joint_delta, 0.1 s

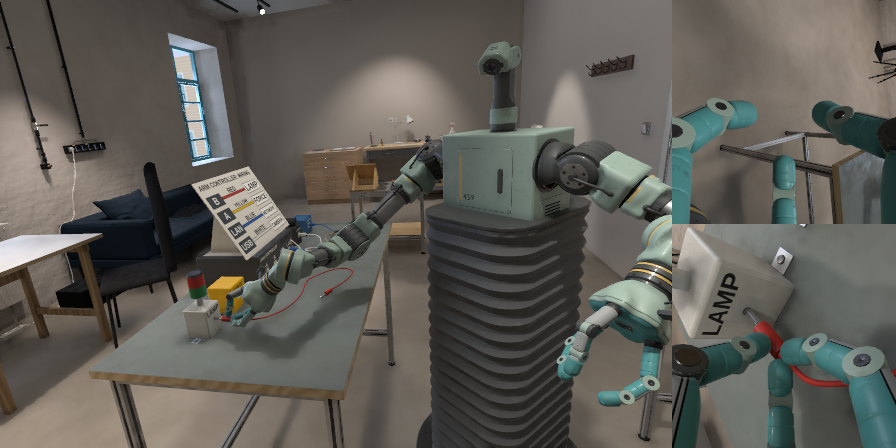R joints 48 16 -37 66 21 -100 -78, 708 -332 49, 52 -56 -65, -44 48 -76, 8, tips 0 -20 146, 9 1 142, -8 1 142. L joints -11 62 23 129 79 -75 -142, 465 422 188, 78 -14 -62, 61 -10 79, 46, tips 0 31 147, 26 -15 146, -27 -15 146. Torso joints 421. Base. Camera 949 618 546, -51 -82 -27, -83 55 -9

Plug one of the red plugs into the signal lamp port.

R515505493469499530487492t500500501i490499495m510499495 Lt500500500i499500500m500500500
